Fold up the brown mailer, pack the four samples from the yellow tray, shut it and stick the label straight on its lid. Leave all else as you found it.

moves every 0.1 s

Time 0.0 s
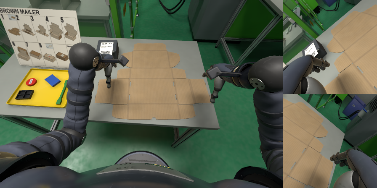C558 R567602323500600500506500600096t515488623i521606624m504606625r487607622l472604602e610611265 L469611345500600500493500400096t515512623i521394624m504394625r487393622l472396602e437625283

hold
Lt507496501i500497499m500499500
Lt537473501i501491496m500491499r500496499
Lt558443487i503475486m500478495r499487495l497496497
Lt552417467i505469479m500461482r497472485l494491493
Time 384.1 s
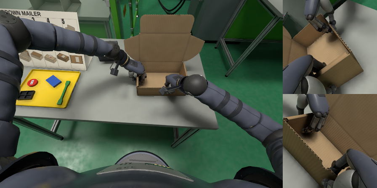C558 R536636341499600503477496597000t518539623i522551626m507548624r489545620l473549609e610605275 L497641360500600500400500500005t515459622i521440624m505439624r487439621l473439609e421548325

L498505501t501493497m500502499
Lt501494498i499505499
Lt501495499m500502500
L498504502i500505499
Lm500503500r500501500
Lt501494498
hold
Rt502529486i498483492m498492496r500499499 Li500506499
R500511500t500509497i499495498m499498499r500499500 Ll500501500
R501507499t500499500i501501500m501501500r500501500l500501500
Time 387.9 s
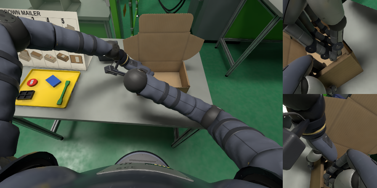C558 R499623345492598515535488593000t514545623i520552625m504550625r487551621l472553609e566612296 L496640360500600500400500500006t515460622i521440625m504440625r487439621l473440609e421547324

Lt501492497m500504498r501502500l500499500
R500511500 Lr501501500l500501500
R500512500
hold
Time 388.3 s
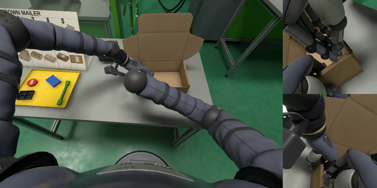C558 R499623345491598516536488593000t514545623i520552625m504550625r487551621l472553609e566612295 L496640360500600500400500500006t515460622i521440625m504440624r488439622l473440609e421547324

hold
hold
R500512500
hold
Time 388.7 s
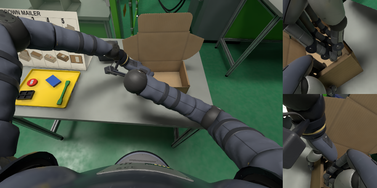C558 R499623345491598516536488593000t514545623i521552625m504550625r487551621l472553609e566612295 L496640360500600500400500500006t515460622i521440625m504440624r488439622l473440609e421547324

hold
hold
R500503501
R503495501497500498500
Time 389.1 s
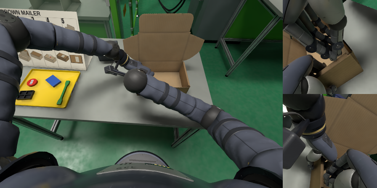C558 R499623345492599515535489593000t514545623i520553626m504550625r487551621l472553609e566612295 L496640360500600500400500500005t515460622i521440625m504440624r488439622l473440609e421547324

R514489503496501496500
R528485503496502495500e521479515
R538490503496502494500e540463523
R543495505495503494500e544463518
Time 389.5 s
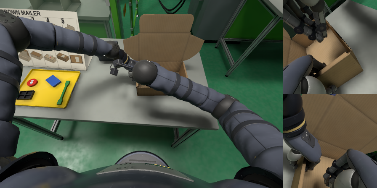C558 R513619346500600509537491592000t514545623i520553626m504550625r487551621l472553609e575603301 L496640360500600500400500500005t515460622i521440625m504440624r488439622l473440609e421547324

R544497508495504495500e538476506
R542498509496504495500
R541499511496504495500
R540500512496504495500
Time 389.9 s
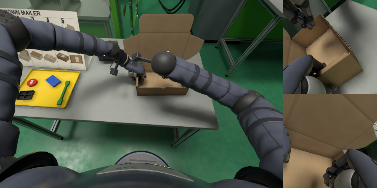C558 R532618350508600503542494590000t514545623i520553626m504550625r487551621l472553609e589596301 L496640360500600500400500500005t515460622i521440625m504440624r488439622l473440609e421547324

R541500512496504495500e524489494
R542501511496504495500
R542501510497504496500
R542503508497503497500
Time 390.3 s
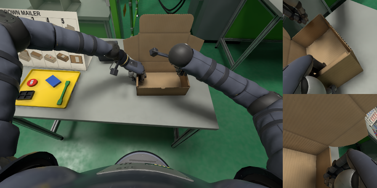C558 R550618354514599497547496588000t514545623i520553626m504550625r487551621l472553609e599592298 L496641360500600500400500500005t515460622i521440625m504440624r488439622l473440609e421547324

R533507505497503498500
R519512502498502499500
R508511501499501499500
hold
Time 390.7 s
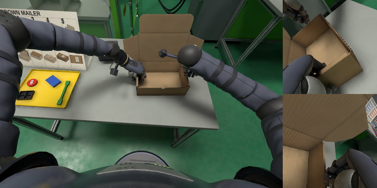C558 R558622355516599493550498587000t514545623i520553626m504550625r487551621l472553609e605592294 L496641360500600500400500500005t515460622i521440625m504440624r488439622l473440609e421547324

hold
hold
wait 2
R500502500
R501505500
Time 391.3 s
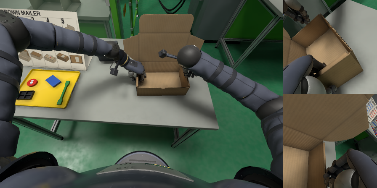C558 R558623355516599494549498587000t514545623i520553626m504550625r487551621l472553609e605592294 L496641360500600500400500500005t515460622i521440625m504440624r488439622l473440609e421547324

R501507500 Lr500502499l501500500
R501509500
R501510500
R501510500 Lm500503499r500501500l499501500
R501511500
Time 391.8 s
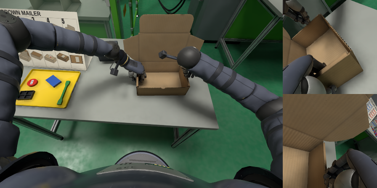C558 R558623356516599495550496587000t514544623i520551625m504550625r487551621l472553609e605593294 L497641360500600500400500500005t515460622i521440625m504440624r488440621l473440609e421548324

hold
R501512499
hold
hold
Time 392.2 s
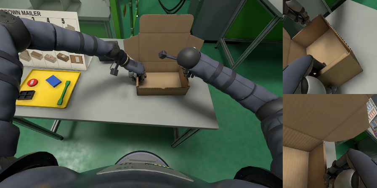C558 R558623356516599495550496587000t513544623i520550625m504550625r487551621l472553609e605593294 L497641360500600500400500500006t515460622i521440625m504440624r488439622l472440610e421548324

Ll501501500
R501512499
hold
hold
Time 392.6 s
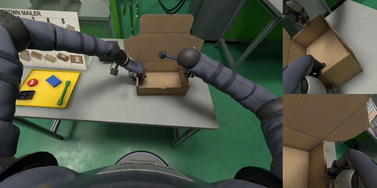C558 R558623356516599495550496587000t513544623i520550625m504550625r487551621l472553609e605593294 L497641360500600500400500500006t515460622i521440625m504440624r488439622l473440610e421548324

hold
hold
hold
R501503499
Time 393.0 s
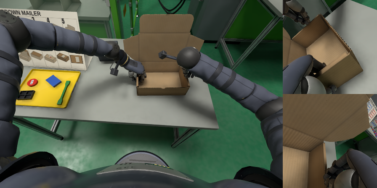C558 R558623356516599495550496587000t513544623i520550625m504550625r487551621l472553609e605593294 L497641360500600500400500500006t515460622i521440625m504440624r488439622l473440610e421548324

R502495499498499500500
R508489498501494501500
R515485495504489502500
R525487490505487502500
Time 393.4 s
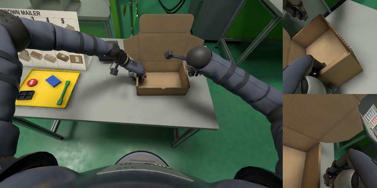C558 R563619353515599499539495592000t514545623i520552625m504550625r487551621l472553609e611590290 L497641360500600500400500500005t515460622i521440625m504440624r488440622l473440610e421547324

R533491488505486502500
R536494487505485502500
R536495487505485502500 Lt501491497l501501499
R532496489505486503500
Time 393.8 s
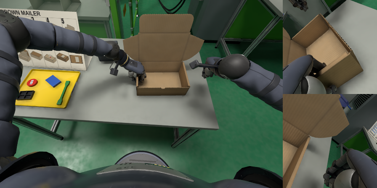C558 R578616348511599510518488598000t514545623i520552625m504550625r487551621l472553609e628583270 L496641360500600500400500500005t515460622i521440625m504440624r488440622l474441609e421547324

R526496491505486503500
R522497492505485503500 Ll501499500
R520498492505485503500
R519498492505486503500
